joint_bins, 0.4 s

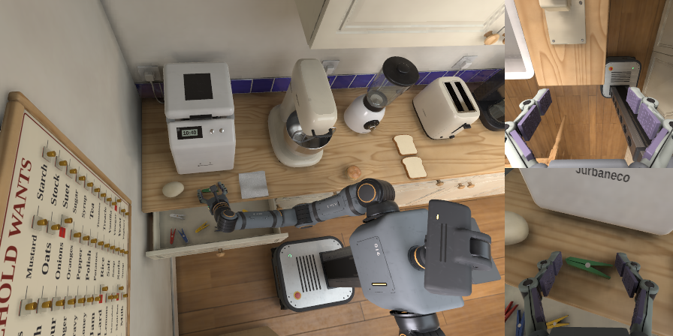R joints 30 1 79 -50 -90 -114, 611 -395 919, 21 -77 -60, -96 -27 0, 80. L joints 0 136 118 132 -70 20, 402 338 1118, 0 0 -100, 0 -100 0, 106. Torso joints 701. Camera 618 -13 2055, -16 -37 -91, -98 15 12

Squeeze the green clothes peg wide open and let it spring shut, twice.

139 131 132 136 108 140 192 128 128 128 128 128 128 255 128
